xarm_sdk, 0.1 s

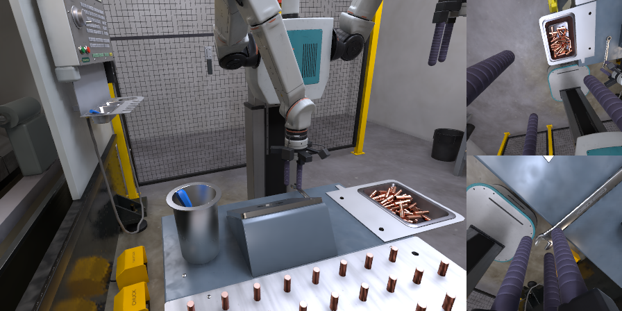R 387 -131 712, 1 1 -100, 100 0 1, 36. L 563 189 1080, 0 0 -100, 0 -100 0, 116. Camera 1092 -512 1137, -90 23 -38, 26 96 -5
right.set_servo_cartesian([386.7, -131.3, 712.2, 179.6, -0.3, 89.9])
right.set_gripper_position(264)
left.set_servo_cartesian([563.1, 189.5, 1079.7, -180.0, 0.1, 0.0])
left.set_gripper_position(850)

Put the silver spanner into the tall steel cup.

right.set_servo_cartesian([386.5, -131.4, 711.9, 179.9, -0.3, 90.0])
right.set_gripper_position(279)
left.set_servo_cartesian([562.9, 189.3, 1079.7, -179.9, 0.0, 0.0])
